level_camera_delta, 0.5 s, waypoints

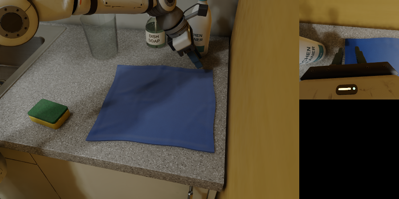R 130 464 646, 52 85 -2, -6 1 -100, 34. Camera 1429, -3 70 71, 100 5 0

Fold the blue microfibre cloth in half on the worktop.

R501538499500505504500
